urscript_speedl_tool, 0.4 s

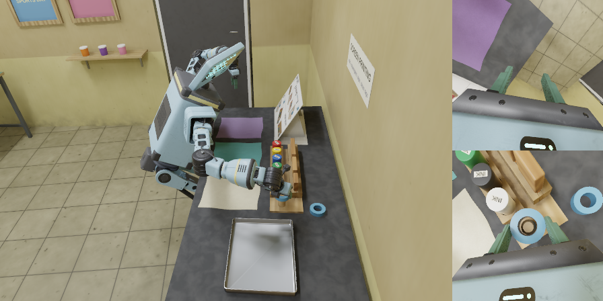R 164 1030 1085, 25 86 45, 87 0 -48, 67. L -22 929 2069, 0 100 0, -26 0 97, 60. Base. Camera 1112, -5 58 81, 100 9 0

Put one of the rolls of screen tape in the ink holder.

speedl(in_tool([-0.015, -0.001, 0.023, 0.00, 0.00, 0.00]), a=5) # right
rq_move(123) # right
speedl(in_tool([0.000, 0.000, 0.000, 0.00, 0.00, 0.00]), a=5) # left
rq_move(116) # left
set_base([0.000, 0.000, 0.000])
